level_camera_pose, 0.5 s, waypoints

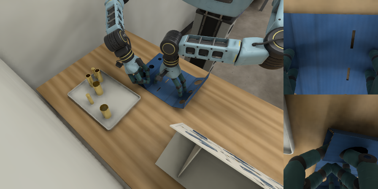R -7 559 451, 47 86 -21, 41 0 91, 0, tips 19 -3 129, 19 8 130, -19 6 130, -19 -3 130. L 109 573 435, 8 99 -8, -77 11 63, 112, tips 19 69 130, 19 -66 131, -19 -66 131, -19 68 130. Base. Camera 594, -3 83 56, 100 3 0
R498640363547586479541500591000t500500500i500500500m500500500r500500500 L527643359508599492423511563112t500500500i500500500m500500500r500500500 B500500500

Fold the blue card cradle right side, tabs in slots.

R497637363546587480541500591000t499524483i500463470m500462468r500539464 L529647358515598487424520562101t501492504i500499500r500487505
